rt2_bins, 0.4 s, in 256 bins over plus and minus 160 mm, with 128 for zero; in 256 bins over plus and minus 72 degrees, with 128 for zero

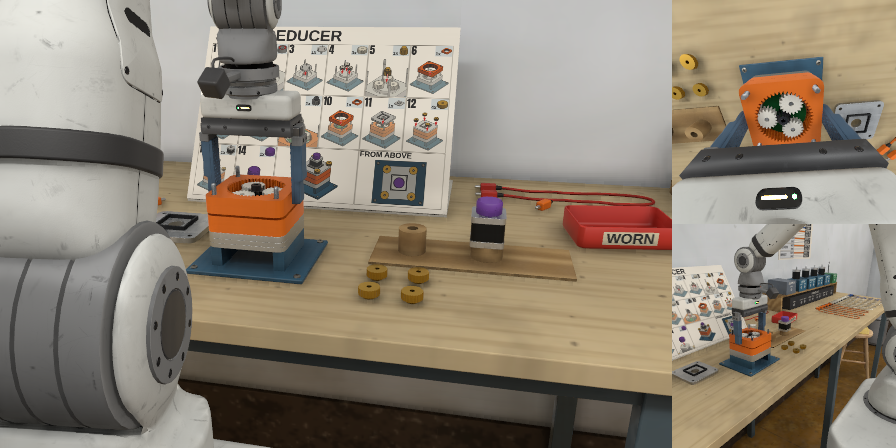R 498 49 93, 0 0 -100, 0 100 0, 97. Base. Camera -222 -220 334, 91 21 -35, 22 -97 -1

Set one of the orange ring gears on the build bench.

0 128 127 134 128 128 128 40 128 128 128
